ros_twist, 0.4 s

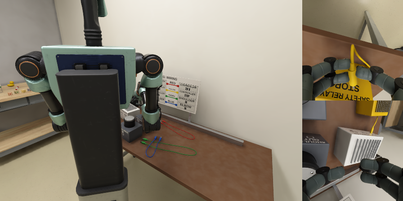R 522 -198 236, 60 20 -77, 52 63 58, 22, tips 0 -20 129, 12 19 131, -12 19 131. L 527 146 66, 28 -24 -93, 58 81 -4, 5, tips 0 12 128, 12 -10 130, -12 -11 130. Base. Camera -604 -105 717, 91 -19 -38, -19 -98 2

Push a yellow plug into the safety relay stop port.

right_twist: {linear: {x: 0.075, y: 0.173, z: -0.002}, angular: {x: 1.01, y: 0.63, z: -0.45}}
right_gripper: {position: 0.022}
right_thumb: {thumb_x: 0.000, thumb_y: 0.000, thumb_z: 0.000}
right_index: {index_x: 0.000, index_y: 0.000, index_z: 0.000}
right_middle: {middle_x: 0.000, middle_y: 0.000, middle_z: 0.000}
left_twist: {linear: {x: 0.018, y: -0.007, z: -0.051}, angular: {x: 0.21, y: 0.48, z: -0.68}}
left_gripper: {position: 0.000}
left_thumb: {thumb_x: 0.000, thumb_y: 0.000, thumb_z: 0.000}
left_index: {index_x: 0.000, index_y: 0.000, index_z: 0.000}
left_middle: {middle_x: 0.000, middle_y: 0.000, middle_z: 0.000}
cmd_vel: {linear: {x: 0.000, y: 0.000}, angular: {z: 0.000}}
